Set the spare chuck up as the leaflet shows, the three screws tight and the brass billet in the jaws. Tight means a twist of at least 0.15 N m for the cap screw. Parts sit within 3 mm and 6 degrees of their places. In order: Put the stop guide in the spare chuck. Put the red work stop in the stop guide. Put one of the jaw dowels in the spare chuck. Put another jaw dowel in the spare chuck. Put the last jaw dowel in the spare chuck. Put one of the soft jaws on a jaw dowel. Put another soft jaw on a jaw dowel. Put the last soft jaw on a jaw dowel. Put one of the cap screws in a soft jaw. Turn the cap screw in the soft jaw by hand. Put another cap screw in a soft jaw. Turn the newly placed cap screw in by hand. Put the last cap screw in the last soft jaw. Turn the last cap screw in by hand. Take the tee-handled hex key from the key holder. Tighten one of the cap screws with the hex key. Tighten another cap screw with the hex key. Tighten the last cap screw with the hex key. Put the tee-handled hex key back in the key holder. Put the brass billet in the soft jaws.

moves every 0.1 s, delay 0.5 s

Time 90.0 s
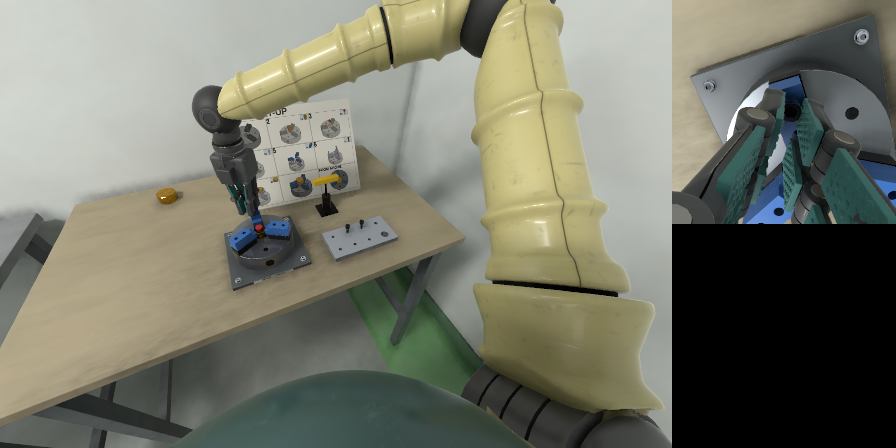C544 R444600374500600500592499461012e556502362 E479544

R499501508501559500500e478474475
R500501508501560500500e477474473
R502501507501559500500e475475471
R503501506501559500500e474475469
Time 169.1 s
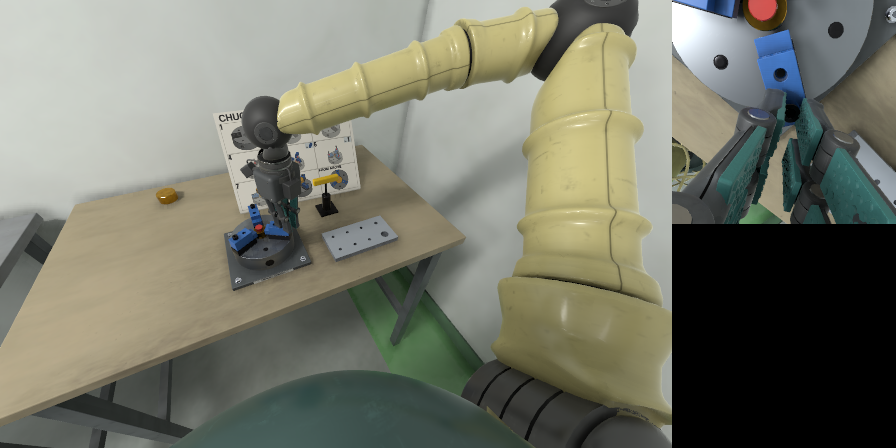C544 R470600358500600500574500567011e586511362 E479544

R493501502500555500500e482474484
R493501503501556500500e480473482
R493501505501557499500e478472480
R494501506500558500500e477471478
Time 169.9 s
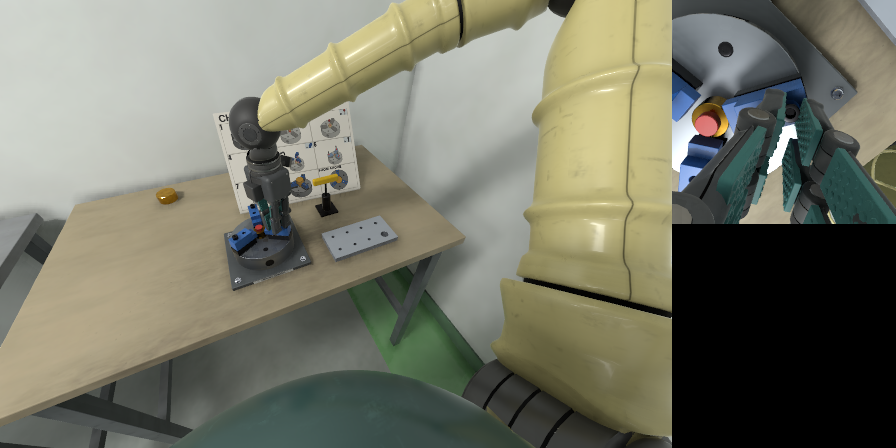C544 R465600358500600500561499421011e572489349 E479544

R502501507501559499500e469472466
R504501506501559499500e468473464
R505501505501559499500e466474462
R506501504501559499500e463476461
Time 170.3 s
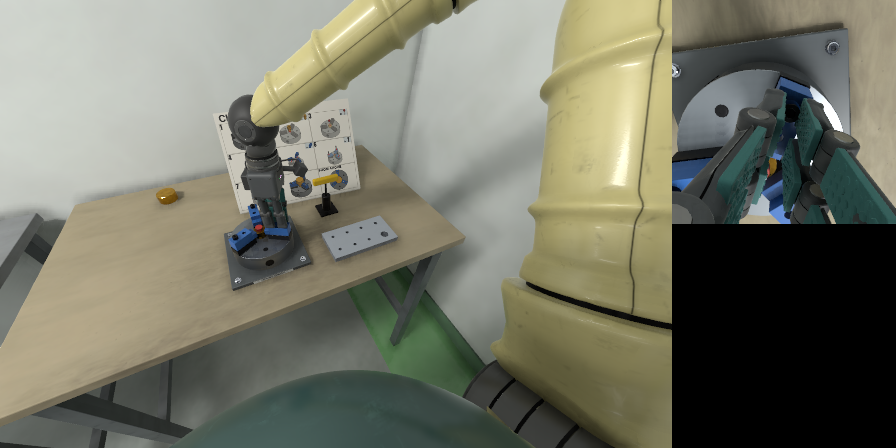C544 R465600361500600499476499403011e562477338 E479544

R507501502501559499500e461479459
R507501500502559499500e459482458
R507501499501559498500
R506501497501559498500
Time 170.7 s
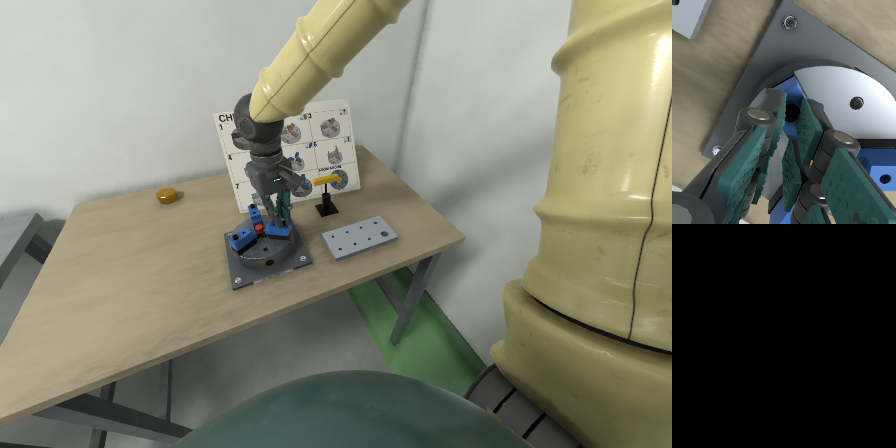C544 R467600364500600499409499458011e550466324 E479544

R505501496501559498500e453492458
R504501495501558498500e454496460
R503501495500549499500e459499466
R501501496500537499500e467501473
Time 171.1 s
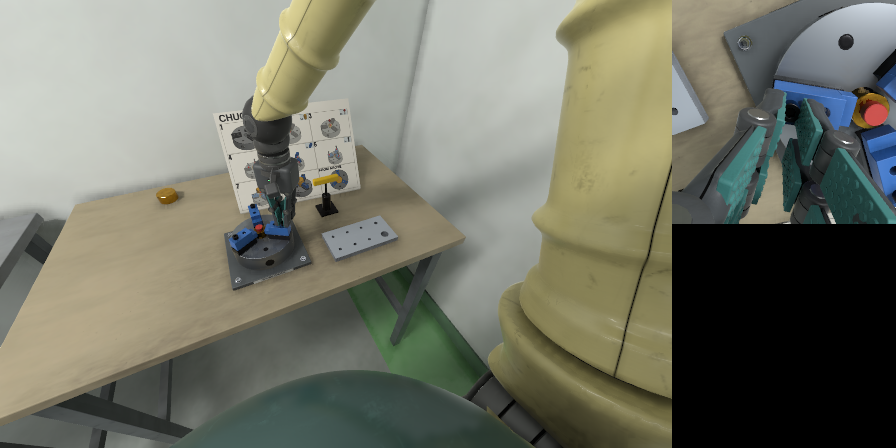C544 R470600364499600499411499545011e534459307 E479544

R501501498500522499500
hold
hold
R500501501500500500514
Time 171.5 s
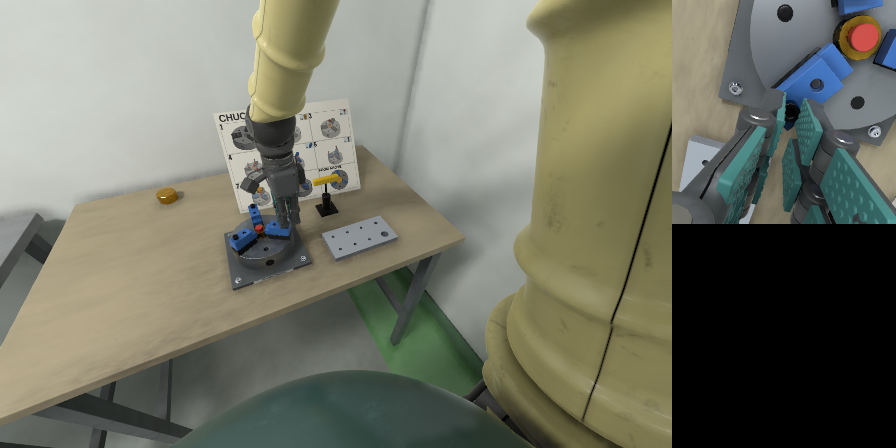C544 R472600362499600500473500596011e517456291 E479544

R500501501500500499510
hold
R500501499500499500500
R500499499
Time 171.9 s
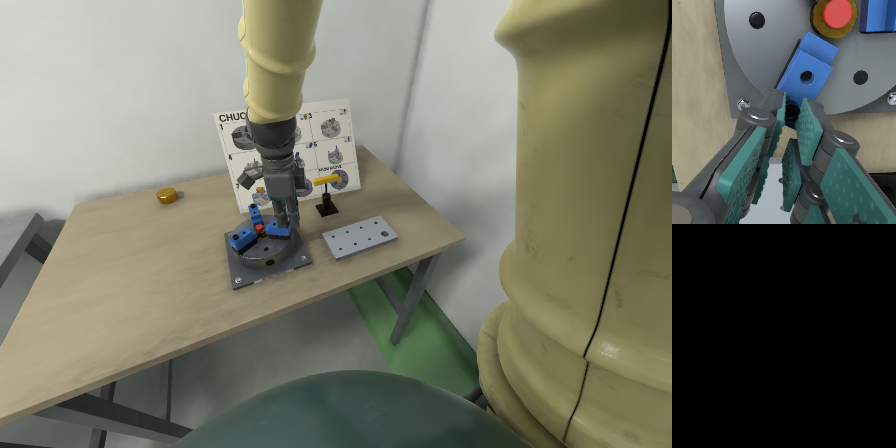C544 R472600361500600500493500600011e512457287 E479544

R501490500500498500500
R501482503500495500500
R505479511500483500500
R510480521500470500540
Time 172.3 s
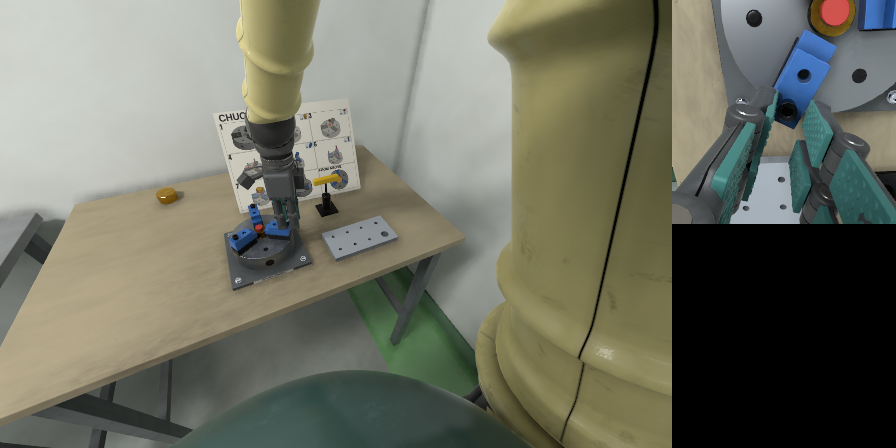C544 R472601361500600500493500600021e512457287 E479544

R513486529500464500540
R514491531500461500540e544503538
R514495530500460500540e545507541
R514497530500461500540e543510539
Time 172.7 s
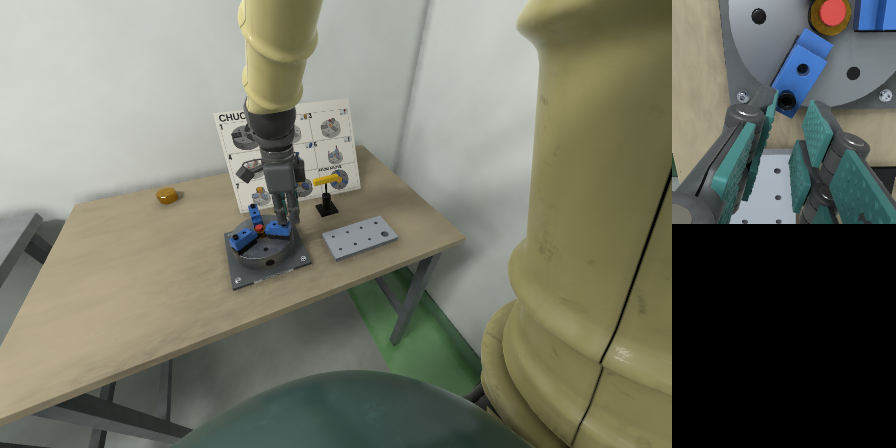C544 R473594363500600500481500598021e517455287 E479544

R515499530500461499500e541514538
R515500531501461500500
R514500531501461500500
R515501530500461500500
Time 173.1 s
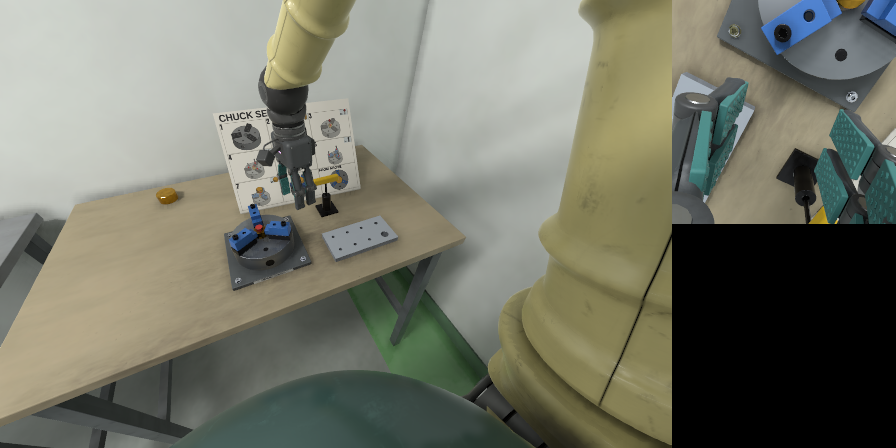C544 R479590376500600500430500572061e536456302 E479544

R514502531500461500500e537523534
R514503531500462500500e535525533
R512505527501471500500e525522526
R510507521501482500500e515517519
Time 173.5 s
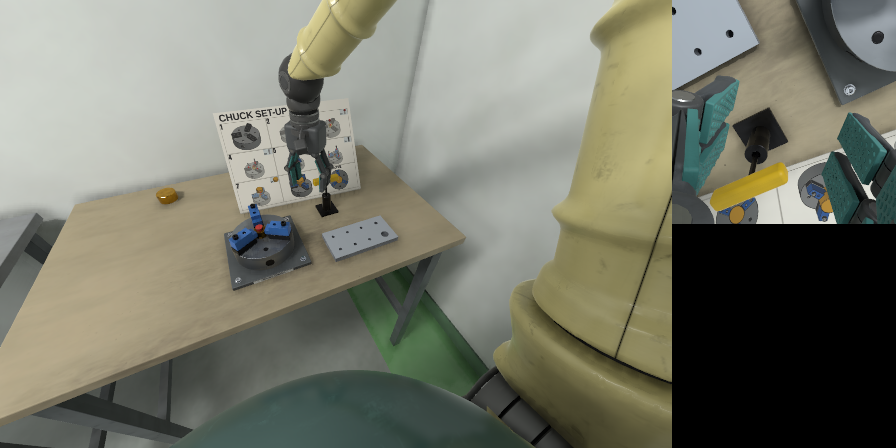C544 R485589389500600500402500520092e554463318 E479544

R505507512501492500500
R501506504
R500503500500500500500
hold
